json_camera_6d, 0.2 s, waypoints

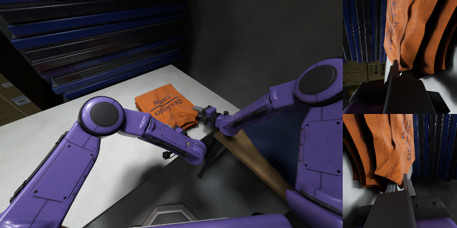R 139 -21 715, -56 -34 75, -20 -83 -53, 21. L -28 71 636, -56 -35 76, 20 83 52, 14. Base. Head -5 49. Camera 602, 0 -66 -75
{"right": {"position": [0.139, -0.021, 0.715], "rotation": [-0.804, 0.448, -0.391, -0.204, -0.825, -0.527], "gripper": 0.021}, "left": {"position": [-0.028, 0.071, 0.636], "rotation": [0.807, -0.444, 0.390, 0.201, 0.827, 0.525], "gripper": 0.014}, "base": [0.000, 0.000, 0.000], "head": [-0.081, 0.849]}

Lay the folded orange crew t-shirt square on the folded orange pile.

{"right": {"position": [0.139, -0.026, 0.713], "rotation": [-0.813, 0.436, -0.385, -0.201, -0.831, -0.518], "gripper": 0.031}, "left": {"position": [-0.027, 0.065, 0.633], "rotation": [0.801, -0.449, 0.395, 0.203, 0.826, 0.526], "gripper": 0.031}, "base": [0.001, 0.000, 0.000], "head": [-0.078, 0.854]}
